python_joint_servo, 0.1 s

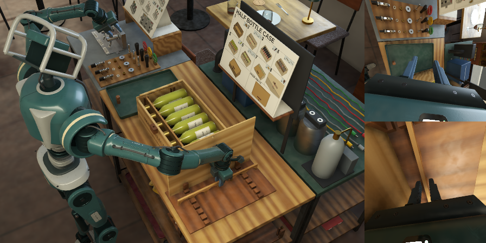R joints 86 57 -119 65 -75 60 12, 497 -464 48, 1 4 -100, -13 -99 -4, 20. L joints 126 70 -105 112 82 -84 -72, 488 354 390, 52 11 -84, 80 -41 44, 40. Torso joints 510. Base. Camera -240 -1199 1483, 41 56 -72, 81 -59 0
right.servo_j([1.499, 0.991, -2.073, 1.141, -1.312, 1.039, 0.215])
right.gripper.move(0.020)
left.servo_j([2.197, 1.226, -1.832, 1.962, 1.434, -1.459, -1.251])
left.gripper.move(0.040)
torso.move(0.510)
base.move(0.000, 0.000, 0.000)

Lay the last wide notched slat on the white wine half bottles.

right.servo_j([1.486, 0.986, -2.071, 1.133, -1.310, 1.028, 0.212])
